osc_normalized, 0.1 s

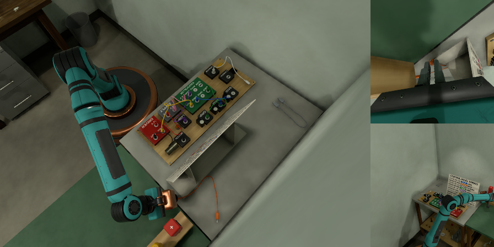R 889 -14 27, 15 63 -77, -93 35 11, 11. Camera 1059 23 1019, -39 18 -90, 55 84 -7

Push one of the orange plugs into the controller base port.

[-0.006, -0.012, 0.004, 0.000, 0.000, 0.000, 1.00]
